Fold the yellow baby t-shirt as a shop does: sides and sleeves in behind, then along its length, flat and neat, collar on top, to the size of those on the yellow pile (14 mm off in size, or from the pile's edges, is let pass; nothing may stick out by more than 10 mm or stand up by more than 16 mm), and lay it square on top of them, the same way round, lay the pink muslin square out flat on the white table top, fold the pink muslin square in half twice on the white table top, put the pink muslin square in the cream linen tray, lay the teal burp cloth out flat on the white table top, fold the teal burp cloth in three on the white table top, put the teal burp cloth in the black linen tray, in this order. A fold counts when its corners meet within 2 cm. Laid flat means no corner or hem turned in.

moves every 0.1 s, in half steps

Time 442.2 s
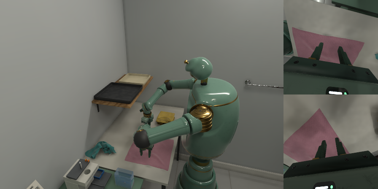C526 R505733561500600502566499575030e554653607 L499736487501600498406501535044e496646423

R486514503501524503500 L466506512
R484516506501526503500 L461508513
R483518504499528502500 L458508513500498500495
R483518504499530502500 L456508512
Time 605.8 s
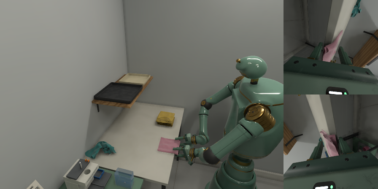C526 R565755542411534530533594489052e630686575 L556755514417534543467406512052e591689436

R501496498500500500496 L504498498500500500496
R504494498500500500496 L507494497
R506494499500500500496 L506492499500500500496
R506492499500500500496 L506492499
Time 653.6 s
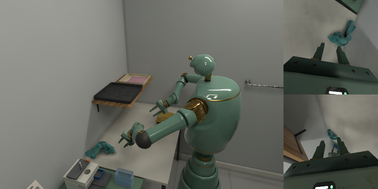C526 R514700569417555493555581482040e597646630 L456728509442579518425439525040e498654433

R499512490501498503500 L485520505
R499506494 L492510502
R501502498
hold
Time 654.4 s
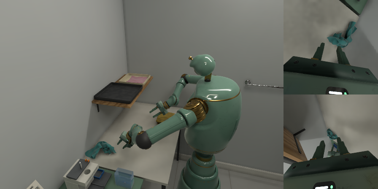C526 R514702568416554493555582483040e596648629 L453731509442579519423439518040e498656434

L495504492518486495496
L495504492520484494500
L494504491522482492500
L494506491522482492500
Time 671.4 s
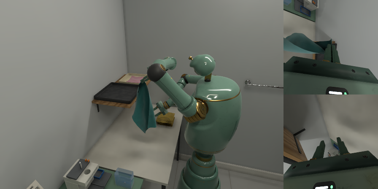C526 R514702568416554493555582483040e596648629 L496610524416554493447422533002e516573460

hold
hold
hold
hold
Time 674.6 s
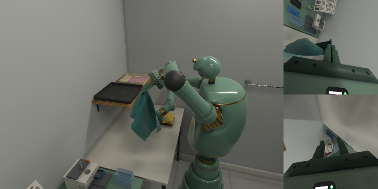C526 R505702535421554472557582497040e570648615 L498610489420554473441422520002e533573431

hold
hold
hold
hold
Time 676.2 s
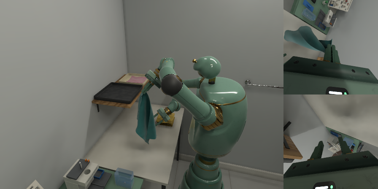C526 R516704541418551472558570457050e585658622 L498614490434573480425433504002e529577428

R526502512474516495500 L500510504514494483500
R524504511477514495500e530512510 L501510506515494484500
R521504511481512497500 L501510506515496484500
R518504509482512498500 L498510506515494484500
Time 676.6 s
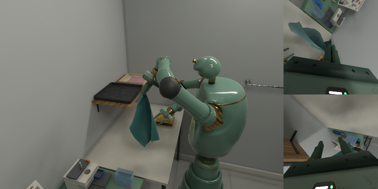C526 R521704543417549472554559440050e592661624 L498617491445582486418444494002e527580426

R515504507482508498500 L497510505514488485500
R513504506483504501500 L500510504512484489500
R512504508484502502500 L498508506513480491500
R512504508486502503505 L498508506514478493500
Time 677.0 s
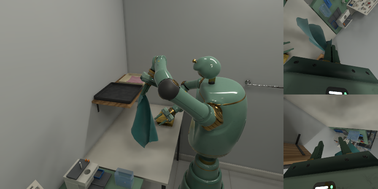C526 R524705545416545470552551431050e598663625 L497619493454588488414452480002e526581426

R513504506486502503500 L497510508515476491500
R510504507486502503500 L496510507514476490500e493506507
R508504505486502503500 L496510507514474490500
R508506505489502502505 L496510509515474491500
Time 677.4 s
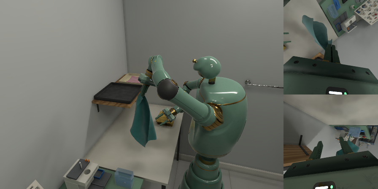C526 R526707546415540467550544425055e603664626 L496621494462592490417462459002e525582427

R509506504489502502500 L496508509515474491500
R509506504487502501500 L496508509515474491500
R508506503487502501500 L496510509515474491500
R508504503489502502500 L496510509515476491500
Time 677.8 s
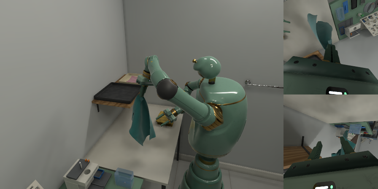C526 R527708547414537465548539421060e607666627 L495623496469595493423471442002e525582428

R506502502489502502500 L496508509516476489500
R506502499487502501500 L497506508515474491500
R504502498486502500500e507504500 L496508507511472490500
R504502498486500500500 L496508507507472490500
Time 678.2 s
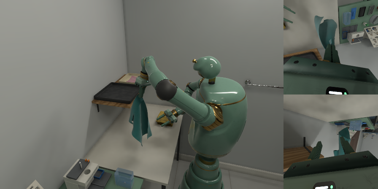C526 R528709547413533464546532417060e610667626 L494625498477597499434484426002e524583429

R504502498486500500500 L496508509504470491500
R505504496484500499500 L496506509504468491500
R504502493481500500500 L496506509504468491500
R504500493481500500500 L495506508505468489500
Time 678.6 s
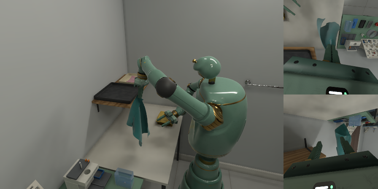C526 R529710546413528460546520414060e612669626 L492627500486599497454491411002e524581433

R502500494484500499500 L496508509507468490500
R503502495484500499500 L496508509505470492500
R503500495484500499500 L496506509504472491500
R503502495486500500500 L496504509504472491500e493506515
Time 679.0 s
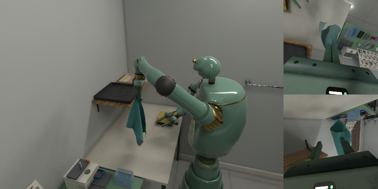C526 R530710545413523457546509412060e615671625 L491628502494600499475497403002e524581437

R500502496487500501500 L497504508503474492500e485518509
R500500496488500500500 L497504505504478493500e478526505
R503498495491500499500 L497504505503482495500e480526501
R502498497493500500500 L498502503502486497500e484522502
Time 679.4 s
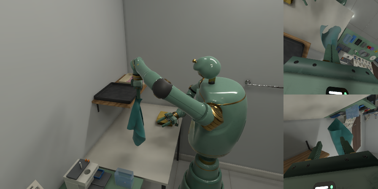C526 R530710544413520455546502411060e616673624 L490629503499600500490500400002e521586438

hold
L500500500501498498500
hold
hold
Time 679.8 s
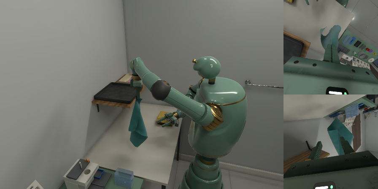C526 R530710544413519454546500411060e616673624 L490630504501600501495501400002e520587438

hold
hold
hold
hold
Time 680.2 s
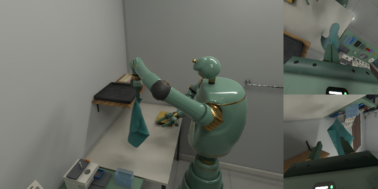C526 R530710544413519454546500411060e616673624 L490630504501600501495501400002e520587438

hold
hold
hold
hold
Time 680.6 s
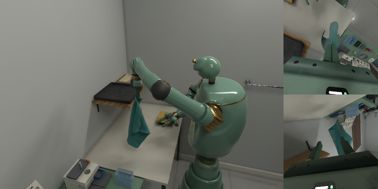C526 R530710544413519454546500411060e616673624 L490630504501600501495501400002e520587438

hold
hold
hold
hold
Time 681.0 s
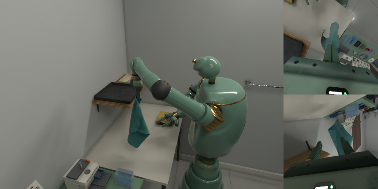C526 R530710544413519454546500411060e616673624 L490630504501600501495501400002e520587438

hold
hold
hold
hold
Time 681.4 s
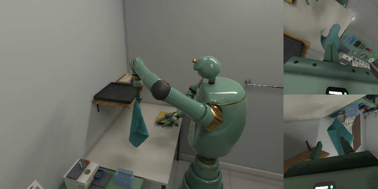C526 R530710544413519454546500411060e616673624 L490630504501600501495501400002e520587438

hold
hold
hold
hold
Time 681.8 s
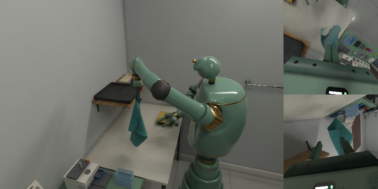C526 R530710544413519454546500411060e616673624 L490630504501600501495501400002e520587438

hold
hold
hold
hold
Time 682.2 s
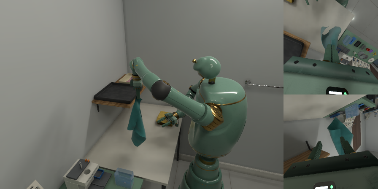C526 R530710544413519454546500411060e616673624 L490630504501600501495501400002e520587438

hold
hold
hold
hold
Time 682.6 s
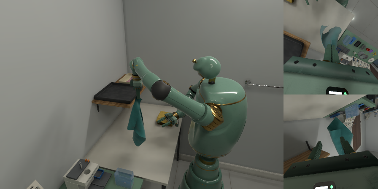C526 R530710544413519454546500411060e616673624 L490630504501600501495501400002e520587438

hold
hold
hold
hold
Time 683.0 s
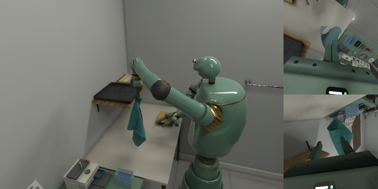C526 R530710544413519454546500411060e616673624 L490630504501600501495501400002e520587438

hold
hold
hold
hold
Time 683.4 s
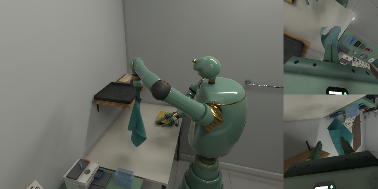C526 R530710544413519454546500411060e616673624 L490630504501600501495501400002e520587438

hold
hold
hold
hold
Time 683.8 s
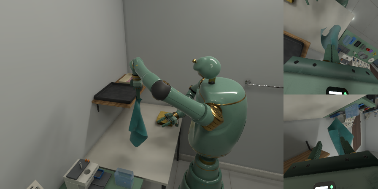C526 R530710544413519454546500411060e616673624 L490630504501600501495501400002e520587438

hold
hold
hold
hold
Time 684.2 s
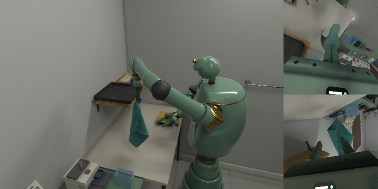C526 R530710544413519454546500411060e616673624 L490630504501600501495501400002e520587438

hold
hold
hold
hold
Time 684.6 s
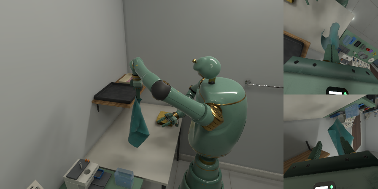C526 R530710544413519454546500411060e616673624 L490630504501600501495501400002e520587438

hold
hold
hold
hold
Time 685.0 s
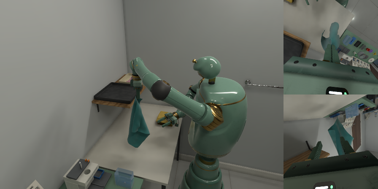C526 R530710544413519454546500411060e616673624 L490630504501600501495501400002e520587438

hold
hold
hold
hold
hold
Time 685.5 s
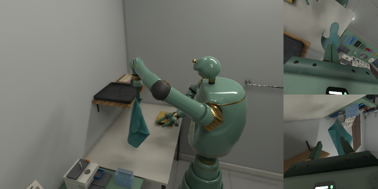C526 R530710544413519454546500411060e616673624 L490630504501600501495501400002e520587438

hold
hold
hold
hold
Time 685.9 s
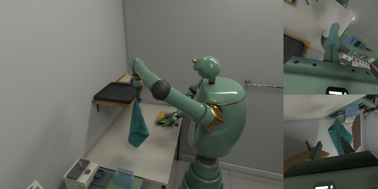C526 R530710544413519454546500411060e616673624 L490630504501600501495501400002e520587438

hold
hold
hold
hold
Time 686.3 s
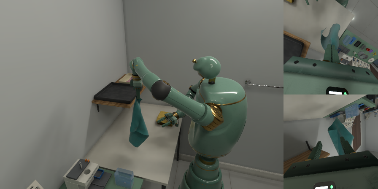C526 R530710544413519454546500411060e616673624 L490630504501600501495501400002e520587438

hold
hold
hold
hold
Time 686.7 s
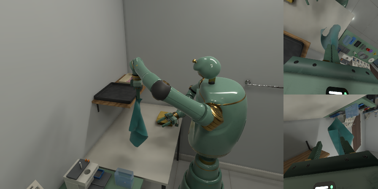C526 R530710544413519454546500411060e616673624 L490630504501600501495501400002e520587438

hold
hold
hold
hold
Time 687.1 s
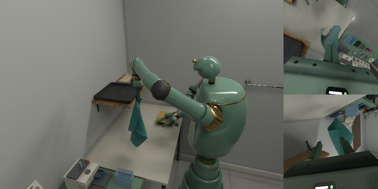C526 R530710544413519454546500411060e616673624 L490630504501600501495501400002e520587438

hold
hold
hold
hold
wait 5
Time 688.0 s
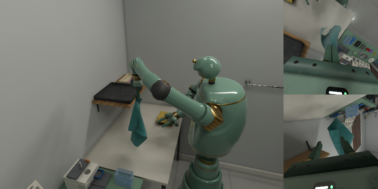C526 R530710544413519454546500411060e616673624 L490630504501600501495501400002e520587438

hold
hold
hold
hold
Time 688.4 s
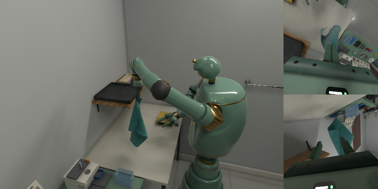C526 R530710544413519454546500411060e616673624 L490630504501600501495501400002e520587438

hold
hold
hold
hold
